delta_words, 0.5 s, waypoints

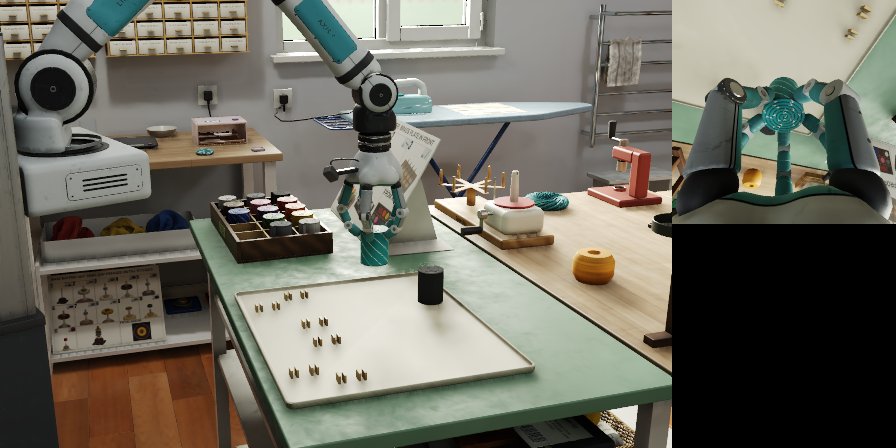R 67 433 1430, 0 100 -1, 31 1 95, 47, tips 0 -32 146, 30 -10 146, 19 25 146, -19 25 146, -30 -10 146. Base. Camera 1396, 0 28 96, 100 1 0

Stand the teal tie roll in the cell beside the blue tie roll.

R left 119 down 1 away 165 ccw 11 close 15t500511496i486505494m491487494r509487494l513504495 B500500500
